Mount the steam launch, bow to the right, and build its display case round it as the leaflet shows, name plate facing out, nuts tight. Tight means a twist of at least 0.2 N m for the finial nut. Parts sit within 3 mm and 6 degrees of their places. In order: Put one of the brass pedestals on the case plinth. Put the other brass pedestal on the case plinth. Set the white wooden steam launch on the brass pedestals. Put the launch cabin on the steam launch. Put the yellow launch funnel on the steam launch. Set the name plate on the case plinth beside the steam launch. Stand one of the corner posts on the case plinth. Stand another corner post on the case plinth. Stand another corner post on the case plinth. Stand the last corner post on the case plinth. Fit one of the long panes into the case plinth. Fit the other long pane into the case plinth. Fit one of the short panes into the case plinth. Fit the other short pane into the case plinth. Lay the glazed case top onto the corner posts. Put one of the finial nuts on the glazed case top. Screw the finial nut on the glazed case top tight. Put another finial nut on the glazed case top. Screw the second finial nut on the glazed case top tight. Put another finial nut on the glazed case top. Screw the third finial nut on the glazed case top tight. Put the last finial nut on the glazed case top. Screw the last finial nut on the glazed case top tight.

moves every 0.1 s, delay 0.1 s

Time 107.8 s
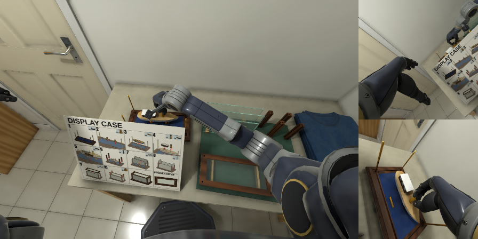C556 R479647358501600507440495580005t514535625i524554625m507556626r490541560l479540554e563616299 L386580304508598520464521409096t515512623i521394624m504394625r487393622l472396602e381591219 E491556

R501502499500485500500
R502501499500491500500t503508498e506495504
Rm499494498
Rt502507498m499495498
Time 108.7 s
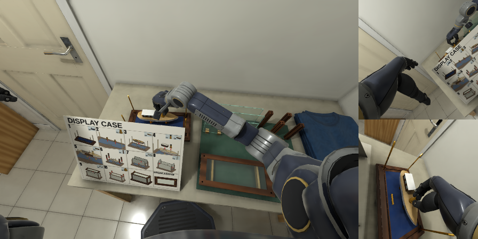C556 R479647358500600507427495568007t515534625i524556625m506556626r490541560l479540554e566614300 L386580304508598520464521409096t515512623i521394624m504394625r487393622l472396602e381591219 E491556

Rt500497500i500504500m500503500
Rt500496500i500505500m500504500
Rt500494499i500508500m500510499r500500502l500500502
Rt500496499i500507500m500508499r500500503l500500503
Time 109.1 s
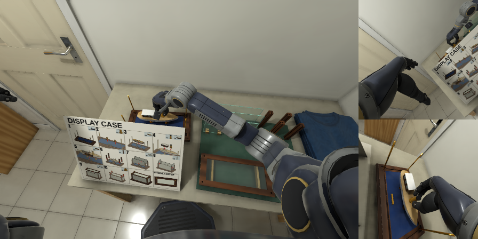C556 R479648358500600507427495568013t515531625i524559625m506559626r490541560l479540554e566614300 L386580304508598520464521409096t515512623i521394624m504394625r487393622l472396602e381591219 E491556

Rr500500503
Rm500501500
Rr500500502l500500502
R501496499
R501492499r500500502
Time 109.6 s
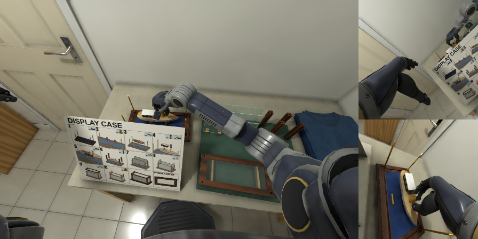C556 R479647358500600507427495568024t515527624i524566625m506566625r490541564l478540558e566614300 L386580304508598520464521409096t515512623i521394624m504394625r487393622l472396602e381591219 E491556

R501484499l500499501
R501474499r500499501
R501462499r500499501
R501452497e500481519
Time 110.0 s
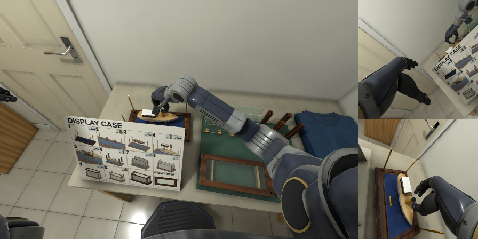C556 R479641358500600507427495568024t515527624i524566625m506566625r490541565l478540559e566612302 L386580304508598520464521409096t515512623i521394624m504394625r487393622l472396602e381591219 E491556

R504446495501500501500l501500501e502478519
R509443494502499503500e505480515
R517444491503499504500e511485509
R525449487505497505500e518490502
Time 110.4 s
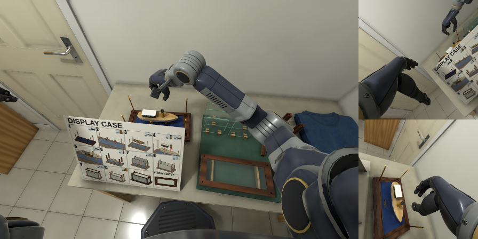C556 R481618357497600509427492568024t515527624i524566625m506566625r490540566l479539560e568604310 L386580303508598520464521409096t515512623i521394624m504394625r487393622l472396602e381591219 E491556

R535457485506493506500
R542465484506489507500
R547475483505485508500
R550483483504481508500
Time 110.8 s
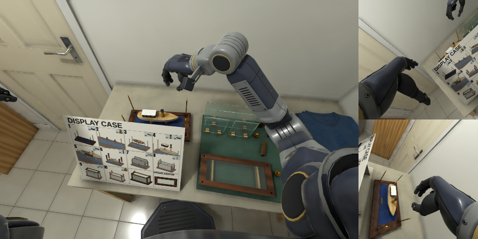C556 R497596350485597518420478556024t515527624i524566625m506566625r490540566l479539560e578602306 L386580303508598520464521409096t515512623i521394624m504394625r487393622l472396602e381591219 E491556

R551490484503478508500
R551495485502476507500
R551499486501474505500
R552502487500473504500
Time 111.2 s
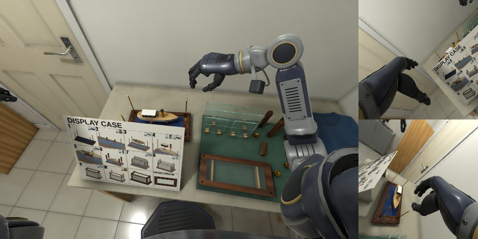C556 R518592343469594514409466526024t515527624i524566625m506566625r490540566l479539560e589609292 L386580304508598520464521409096t515512623i521394624m504394625r487393622l472396602e380591219 E491556

R552504487499472502500e516489495
R551506488499471500500e525477498
R549507489499472498500e531467500
R546508489499474497500e530463500
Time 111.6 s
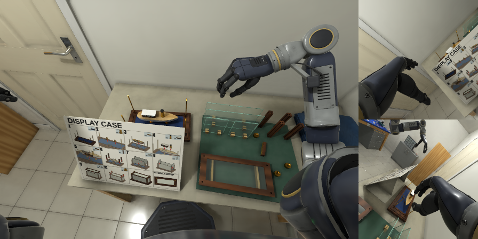C556 R540594337464593500408465486024t515527624i524566625m506566625r490540566l479539560e597604288 L386580304508598520464521409096t515512623i521394624m504394625r487393622l472396602e380591219 E491556

R542510490500475495500e526462501
R539511492501476494500e527453500
R536513492502478493500e528442497
R535514492503479493500e522440496
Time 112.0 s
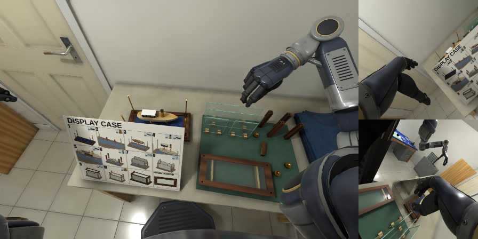C556 R557598333472596489416471455024t515527624i524566625m506566625r490540566l479539560e610587287 L386580304508598520464521409096t515512623i521394624m504394625r487393622l472396602e380591219 E491556

R537518491504479492500e514444497
R538523491506479492500e508455497
R538530491507479493500e504463498
R538536490507479493500e501466499
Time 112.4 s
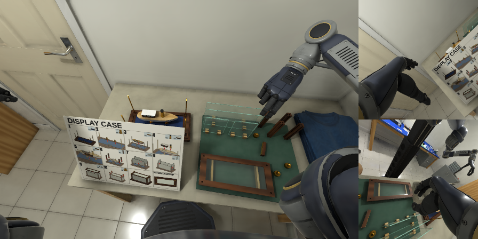C556 R576609329489599490435485426024t515527624i524566625m506566625r490540566l479539560e617563285 L386580304508598520464521409096t515512623i521394624m504394625r487393622l472396602e380591219 E491556

R537542490507481494500e500476499
R533545491506485495500e501497498
R528545492505488497500e502511497
R522542493503491498500e501516499
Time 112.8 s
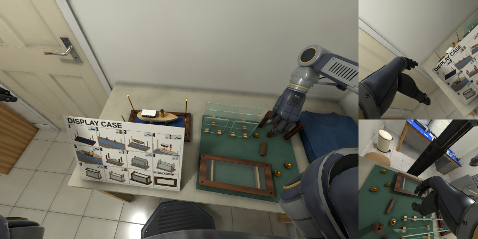C556 R592628326499600498455497411024t515527624i524566625m506566625r490540566l479539560e618554284 L386580304508598520464521409096t515512623i521394624m504394625r487393622l472396602e380591219 E491556

R515530495502495499500e500513500 Le500500501
R508518497501497499500
R503508498
hold
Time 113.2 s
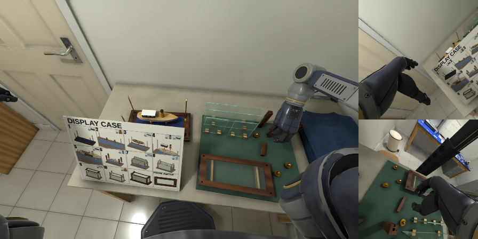C556 R598640324500600500463500407024t515527624i524566625m506566625r490540566l479539560e618560283 L386580304508598520464521409096t515512623i521394624m504394625r487393622l472396602e380591219 E491556

hold
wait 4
R499499499
hold
hold
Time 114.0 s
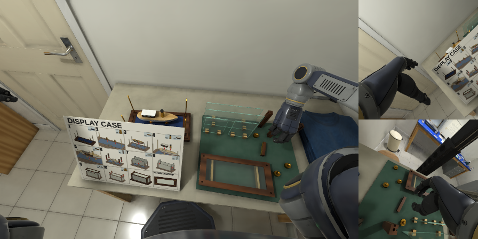C556 R597640324500600500463500407024t515527624i524566625m506566625r490540566l479539560e618560283 L386580304508598520464521409096t515512623i521394624m504394625r487393622l472396602e380591219 E491556

hold
Rt500499501i500502501m500499500
Rt500491502i499512502m499492494
Rt500478502i497525502m499479476
Rt500469500i494530499m500478460
Rt500471497i495525496m501489465
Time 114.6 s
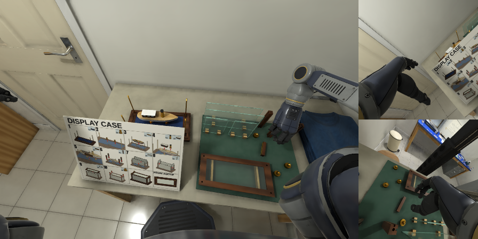C556 R597640325500600500463500407031t515521626i524575627m505560621r490540566l479539560e618560283 L386580304508598520464521409096t515512623i521394624m504394625r487393622l472396602e380591219 E491556

Ri494514496m501499477
Rm500500489
Rm500500495
Rm500500497
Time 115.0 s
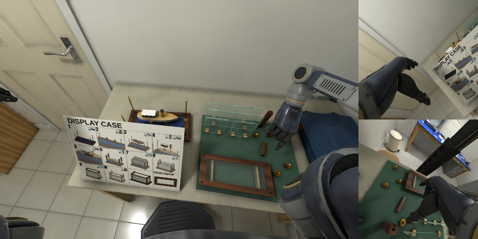C556 R597640325500600500463500407071t515489623i516606624m506544577r490540566l479539560e618560283 L386580304508598520464521409096t515512623i521394624m504394625r487393622l472396602e380591219 E491556

Rt500504501i500495501
hold
Rt500507501i500495501
Rt500505501i500494501l500500499
Rt500508502i500490502m500500497r500500498l500500497
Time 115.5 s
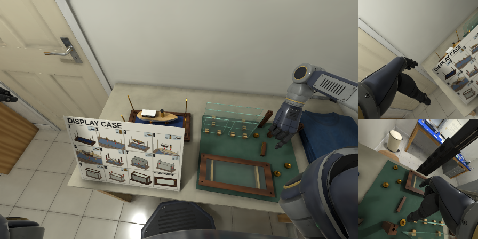C556 R597640325500600500463500407062t515494624i515600625m506544574r490540566l479539560e618560283 L386580304508598520464521409096t515512623i521394624m504394625r487393622l472396602e380591219 E491556

Rt500502500i500497500m500500501r499500500l500499500
R500502499t500505501i500496501m500500499r500500499l500500499
R500506499t500504500i500497500m500500497r500500497l500500498
R500513499t500497499i500504499m500500501r500500501l500500501
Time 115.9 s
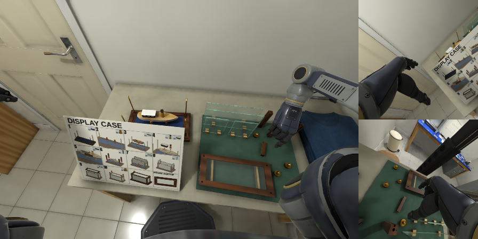C556 R597641325500600500463500407053t515500626i515593626m506544573r490540565l479539558e618560283 L386580304508598520464521409096t515512623i521394624m504394625r487393622l472396602e380591219 E491556

R500520499
R500526498r500500502
R500530498e496515504
R500532499e494516507
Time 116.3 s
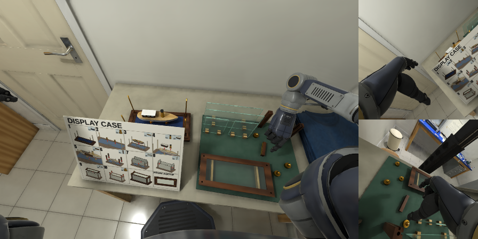C556 R597649324500600500462500407058t515497625i515597625m506543574r490540566l478539559e617566284 L386580304508598520464521409096t515512623i521394624m504394625r487393622l472396602e380591219 E491556

R500532499e494518505
R500530499e493518506
R500527499501500501500e493518506
R500523499e494514504
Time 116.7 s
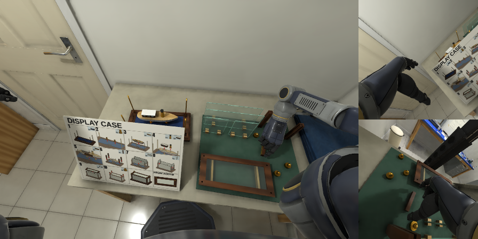C556 R597665324500600500462500407059t515496624i515597625m506543574r490540566l478539560e614574287 L386580304508598520464521409096t515512623i521394624m504394625r487393622l472396602e380591219 E491556

R500517498
R500510499
R501506499
R500503499
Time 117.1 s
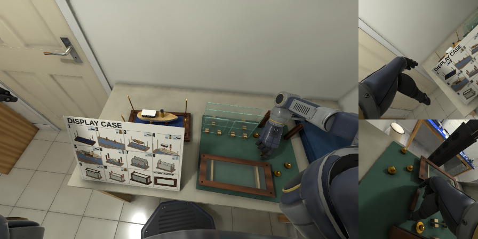C556 R597672324499600500462500407059t515496624i515597625m506543574r490540566l478539560e612579288 L386580304508598520464521409096t515512623i521394624m504394625r487393622l472396602e380591219 E491556

hold
hold
Rt500504500i500494500
Rt500505500
Rt500505500i500494500
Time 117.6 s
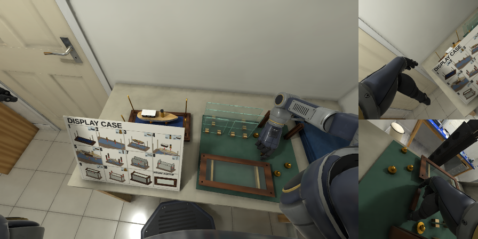C556 R597672324499600500462500407057t515497624i515596625m506543574r490540566l478539560e612579289 L386580304508598520464521409096t515512623i521394624m504394625r487393622l472396602e380591219 E491556

Rt500504500i500493500
Rt500504500i500493500
Rt500504500i500494500
Rt500501500i500498500
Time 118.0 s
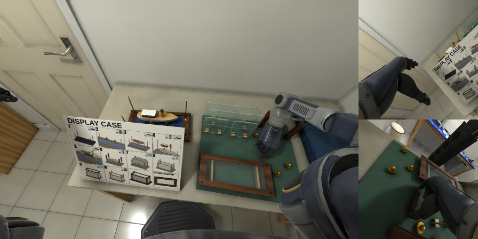C556 R597672324499600500462500407047t515503624i515587625m506543574r490540566l478539560e612579289 L386580304508598520464521409096t515512623i521394624m504394625r487393622l472396602e380591219 E491556

Rt500505500i500494500m500500499r500500499l500500499
Rt500507500i500492500m500500497r500500497l501500497
hold
Rt500508500i501491500m500500497r500500497l501501497
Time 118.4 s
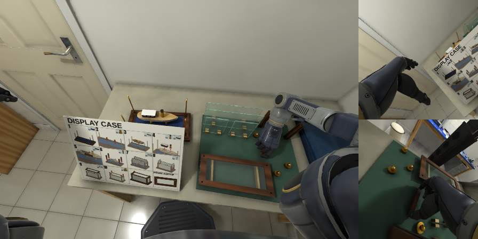C556 R597672324499600500462500407045t515504624i515585625m506544572r490540564l479539558e612579289 L386580304508598520464521409096t515512623i521394624m504394625r487393622l472396602e380591219 E491556

R500499499i501492500m500500497r500500497
R500497499m500500497r500500497l500500498
R501495499m500500497r500500497l500500498
R501493499
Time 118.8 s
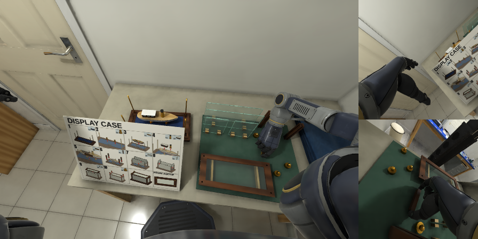C556 R597671324499600500462500407045t515504624i515585625m506544569r490540560l479540555e612579288 L386580304508598520464521409096t515512623i521394624m504394625r487393622l472396602e380591219 E491556

R500490499m500500497r500501498l500501498
R500488499
R500490499
R500493499m500501499r499502499l500501499
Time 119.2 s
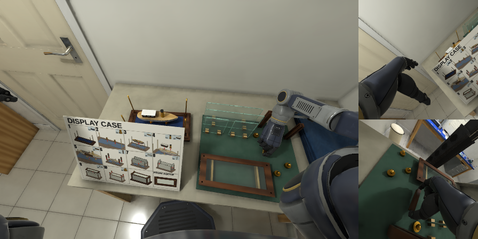C556 R597667324499600501462500407045t515504624i515585625m506544565r490541558l479540553e613577287 L386580304508598520464521409096t515512623i521394624m504394625r487393622l472396602e380591219 E491556

hold
hold
hold
R500496499
R500493499
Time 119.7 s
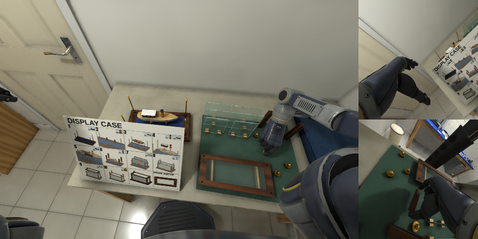C556 R597666324499600500462500407046t515504624i515585625m506545565r490542557l478541552e614576287 L386580304508598520464521409096t515512623i521394624m504394625r487393622l472396602e380591219 E491556

R501489499
R500487499e502491502
R500489499
R500492500
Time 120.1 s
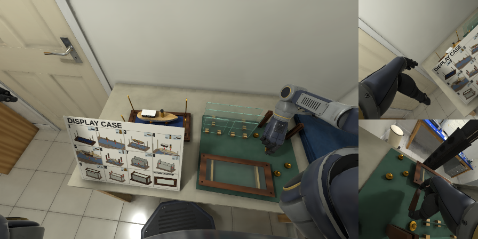C556 R597661324499600500462500407046t515504624i515585625m506545565r490542557l478541552e615573286 L386580304508598520464521409096t515512623i521394624m504394625r487393622l472396602e380591219 E491556

hold
R500498499
hold
hold
L500499499
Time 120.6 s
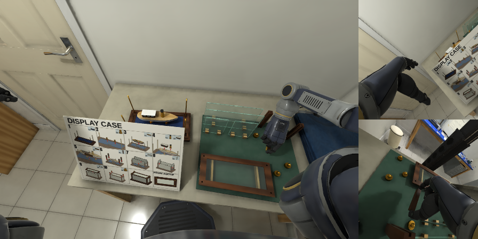C556 R597660324499600501462500407046t515504624i515585625m506545565r490542557l478541552e615572286 L386580304508598520464521409096t515512623i521394624m504394625r487393622l472396602e380591219 E491556

R500495499e499495502 L500494499e500494500
R500487499e499487502 L500487499e500486500
R500481499e499481502 L500481498e500481500
R500480499e499480501 L500480498e500480500
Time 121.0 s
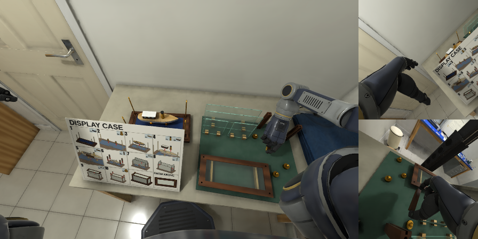C556 R597660324499600500462500407046t515504624i515585625m506545565r490542557l478541552e615573286 L386580304508598520464521409096t515512623i521394624m504394625r487393622l472396602e380592219 E491556

R500483499e499484501 L500483499e500484500
R500491499 L500491499
hold
hold
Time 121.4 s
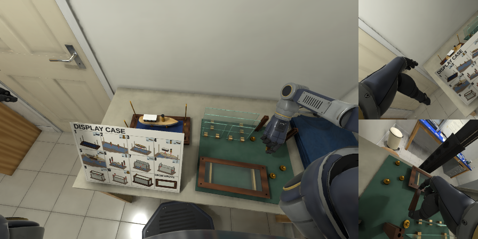C556 R597660324499600501462500407046t515504624i515585625m506545565r490542557l478541552e615572286 L386580304508598520464521409096t515512623i521394624m504394625r487393622l472396602e380591219 E491556

hold
hold
hold
B500505495
B502516485
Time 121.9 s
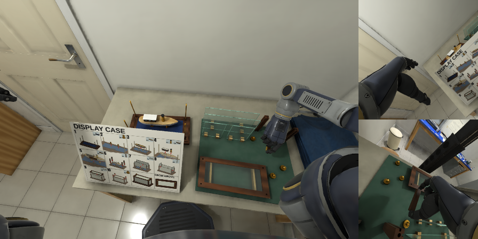C556 R597660324499600500462500407046t515504624i515585625m506545565r490542557l478541552e615571286 L386580304508598520464521409096t515512623i521394624m504394625r487393622l472396602e380590219 E491556

B504531473
L494502499 B505543463
R494496499500500499500 B506550455
B507554452
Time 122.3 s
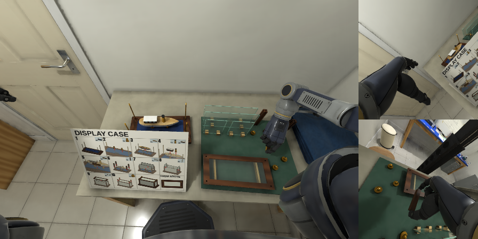C556 R596660324499600500462500407046t515504624i515585625m506545565r490542557l478541552e616571288 L385579304507598520464521409096t515512623i521394624m504394625r487393622l472396602e382591217 E491556

B506553453
B506547457
B505538465
B503526477
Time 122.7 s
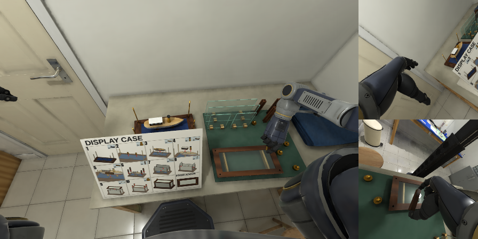C556 R598659324500600500462500407046t515504624i515585625m506545565r490542557l478541552e618571288 L386580304508598520464521409096t515512623i521394624m504394625r487393622l472396602e384591218 E492556

Rt501509501i500492500 B501512489
hold
hold
hold
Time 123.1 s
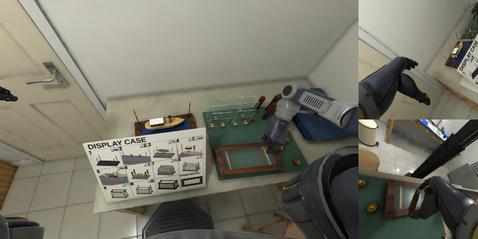C556 R598659324500600500462500407045t516504625i515585625m506545565r490542557l478541552e616571286 L386580304508598520464521409096t515512623i521394624m504394625r487393622l472396602e381590219 E492556

hold
hold
hold
hold
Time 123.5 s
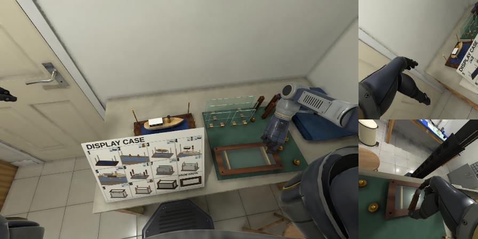C556 R597659324500600500462500407045t516504625i515585625m506545565r490542557l478541552e616571286 L386580304508598520464521409096t515512623i521394624m504394625r487393622l472396602e380590219 E491556

R501500499
hold
hold
R495497500500503500500
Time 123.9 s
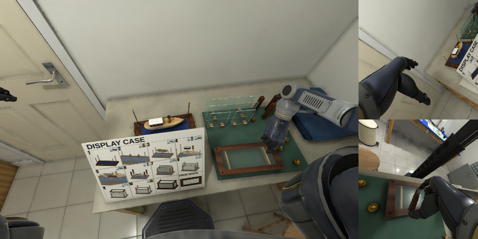C556 R597659324500600500462500407045t516504625i515585625m506545565r490542557l478541552e615571286 L386580304508598520464521409096t515512623i521394624m504394625r487393622l472396602e380591219 E491556

R487493500500506500500t500508500
R476488502501512500500
R466483504502518500500e504496493
R460479506503523499500e504495494
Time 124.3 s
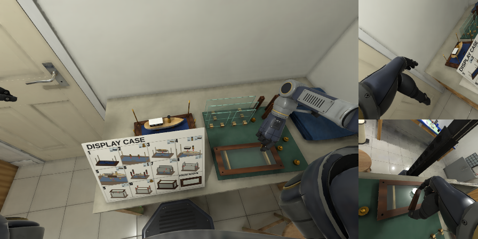C556 R589656325500600501450501414045t516504625i515585625m506545565r490542557l478541552e616571285 L386580304508598520464521409096t515512623i521394624m504394625r487393622l472396602e380590219 E491556

R456478509503526499500e504494493
R457479511504528499500e504494493
R460479512505528498500e504493493
R462480513505527497500e502491498
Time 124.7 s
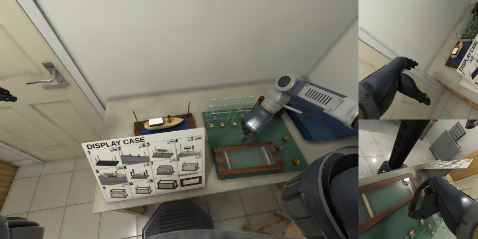C556 R573647329503600505423506436045t516504625i515585625m506545565r490542557l478541552e618568282 L386580304508598520464521409096t515512623i521394624m504394625r487393622l472396602e380591219 E491556

R465482514506527496500t499508500
R469484515506526495500
R472486514505524495500
R475487514504523495500e493479517
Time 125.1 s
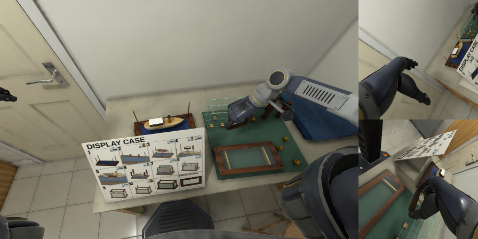C556 R556639337515598510404517477045t515504625i515585625m506545565r490542557l478541552e618563282 L386580304508598520464521409096t515512623i521394624m504394625r487393622l472396602e380590219 E491556

R477488514503522494500
R478489513502521495500
R479490512502521495500
R481491512502521495500e481476524
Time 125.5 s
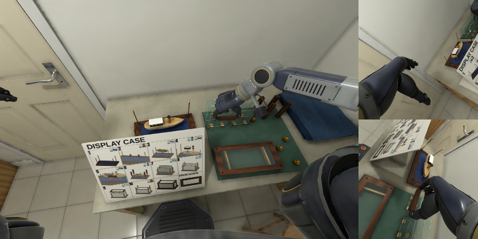C556 R546634343526596507404526511045t515504625i515585625m506545565r490542557l478541552e614554291 L386580304508598520464521409096t515512623i521394624m504394625r487393622l472396602e380591219 E491556

R482492511501521496500e480477523
R482492511500522497500e481484521
R482493511500523498500e483496519
R482494511501524499500e483501518
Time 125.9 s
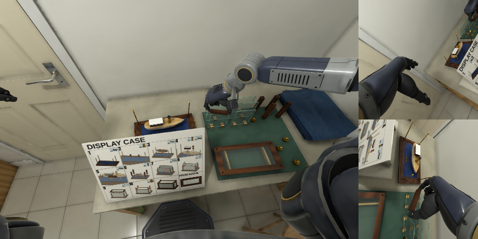C556 R539631347533594499413531538045t515504625i515585625m506545565r490542557l478541552e606544301 L386580304508598520464521409096t515512623i521394624m504394625r487393622l472396602e380591219 E491556

R481495510501524500500e481497518
R481496509501524501500e479495518
R482498507501524501500e480495516
R482499505502524502500e482497514
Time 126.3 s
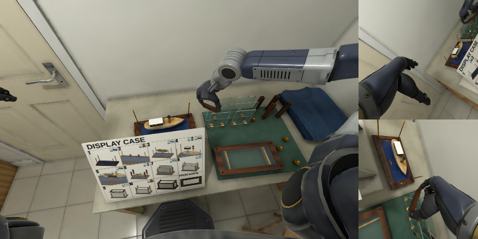C556 R529628352530594486435531570045t515504625i515585625m506545565r490542557l478541552e598543308 L386580304508598520464521409096t515512623i521394624m504394625r487393622l472396602e380590219 E491556

R482501504503524503500e483499513
R483503502504523504500e483501512
R484504501504523503500e483503512
R485505499504523503500e482505512
